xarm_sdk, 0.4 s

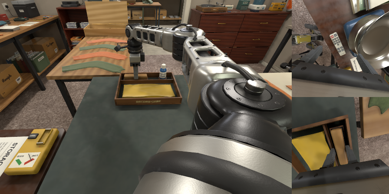R 457 -594 46, 0 1 -100, 55 -83 -1, 34. L 327 234 192, 14 -1 -99, 99 0 14, 110. Base. Head -59 39. Camera 84 -74 411, 40 -67 -63, -86 -52 0
right.set_servo_cartesian([457.3, -594.0, 45.8, -179.6, -0.2, 33.6])
right.set_gripper_position(263)
left.set_servo_cartesian([326.9, 234.4, 192.4, 172.2, 0.5, 90.0])
left.set_gripper_position(848)
base.move(0.0, 0.0, 0.0)
head.move(-58.9, 39.0)

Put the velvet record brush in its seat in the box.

right.set_servo_cartesian([455.4, -594.1, 74.3, -179.6, -0.2, 33.6])
right.set_gripper_position(302)
left.set_servo_cartesian([326.8, 234.5, 192.4, 172.2, 0.5, 90.0])
